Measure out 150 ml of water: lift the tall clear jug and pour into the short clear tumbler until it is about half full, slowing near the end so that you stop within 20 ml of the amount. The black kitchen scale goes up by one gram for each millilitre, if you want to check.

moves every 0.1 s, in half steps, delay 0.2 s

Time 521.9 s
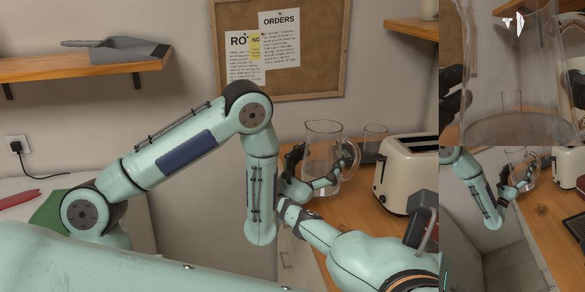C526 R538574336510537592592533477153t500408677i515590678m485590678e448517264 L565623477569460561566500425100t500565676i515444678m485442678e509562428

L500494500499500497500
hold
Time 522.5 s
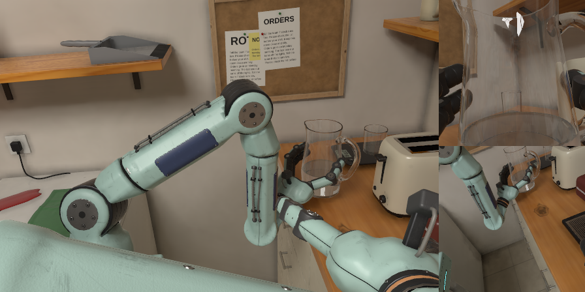C526 R538574336510537592592533477153t500408677i515590678m485590678e448517264 L565622477569460561566500425100t500565676i515444678m485442678e509562428

L507468509500518500500
L517468517498524499500
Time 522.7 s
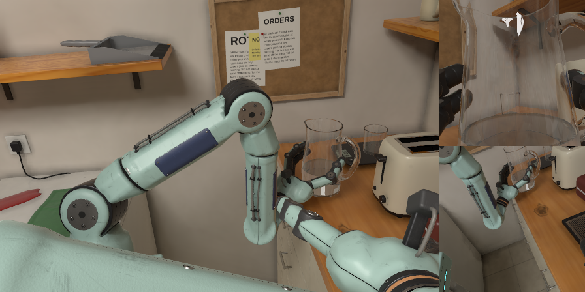C526 R538574336510537592592533477153t500408677i515590678m485590678e448517264 L565621478570459559564500424100t500565676i515444678m485442678e508560428

L524468526499530497500
L531470531501534498500
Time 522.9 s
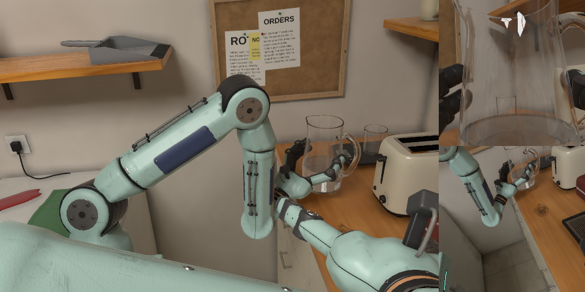C526 R538574336510537592592533477153t500408677i515590678m485590678e448517264 L566618479574460553558500419100t500566676i515444678m485442678e506557431

L534474534501536498500
L537478537500536500500
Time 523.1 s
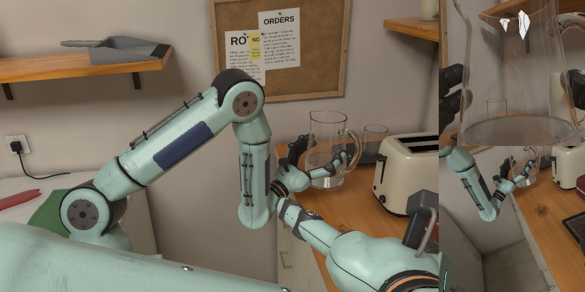C526 R538574336510537592592533477153t500408677i515590678m485590678e448517264 L569615482580459544548499412100t500566676i515444678m485442678e504556436

L539482538500536500500
L541484539500536500500
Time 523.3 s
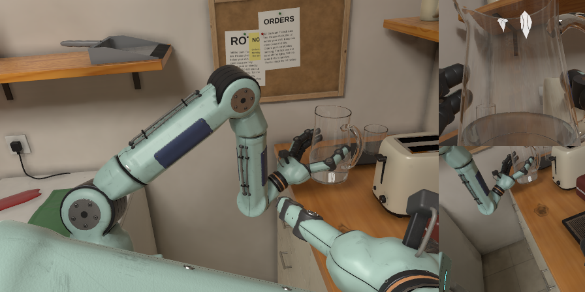C526 R538574336510537592592533477153t500408677i515590678m485590678e448517264 L573614484584459536539499408100t500566676i515444678m485442678e503556439

L541488539500536500500
L543488539500534500500
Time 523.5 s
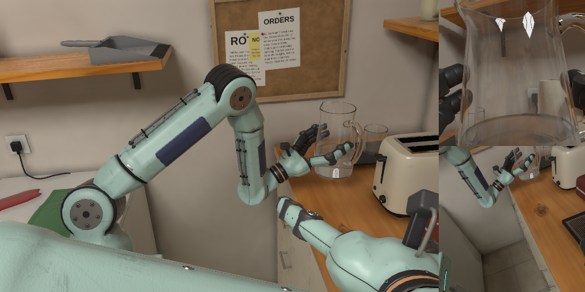C526 R538574336510537592592533477153t500408677i515590678m485590678e448517264 L578612489589459521523500403100t500565676i515444678m485442678e501558447

L543490539498534499500
L545488540498534499500
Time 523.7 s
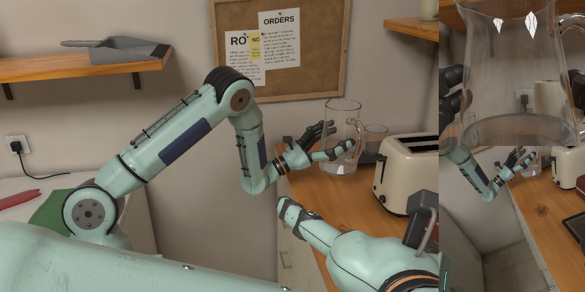C526 R538574336510537592592533477153t500408677i515590678m485590678e448517264 L583612493591459508509500400099t500565676i515444678m485442678e501562452

L546490538498534499500
L542490537494534498500
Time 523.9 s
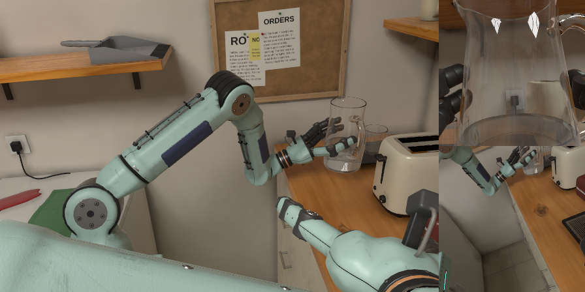C526 R538574336510537592592533477153t500408677i515590678m485590678e448517264 L588611497591459496496500400099t500565676i515444678m485442678e501567457

L538492531492532499500
L534492528491528501500
